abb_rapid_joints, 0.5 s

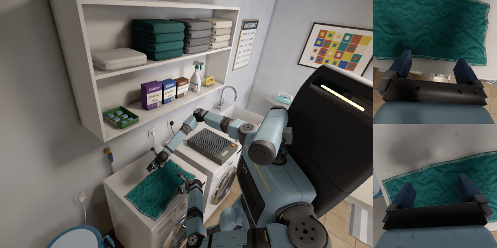R joints 72 58 -105 97 42 -65 -75, 601 -460 143, 35 -35 -87, -71 -71 0, 94. L joints 54 -11 -104 81 11 -57 -108, 420 -289 124, 51 -51 -69, -71 -71 0, 94. Torso joints 507. Camera 528 571 1203, -11 -83 -55, -99 8 8
T_ROB_R: MoveAbsJ [71.5,57.5,-105.2,96.7,41.5,-65.0,-75.0], vmax, fine, tool0;
T_ROB_R: g_MoveTo 94.0;
T_ROB_L: MoveAbsJ [54.1,-10.6,-104.3,81.0,11.3,-57.2,-108.2], vmax, fine, tool0;
T_ROB_L: g_MoveTo 93.9;
Set_torso [507.2];

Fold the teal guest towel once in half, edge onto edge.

T_ROB_R: MoveAbsJ [65.4,49.7,-106.9,78.9,47.9,-52.5,-80.4], vmax, fine, tool0;
T_ROB_L: MoveAbsJ [47.3,-15.7,-106.7,62.2,-0.6,-42.7,-103.0], vmax, fine, tool0;
Set_torso [505.7];
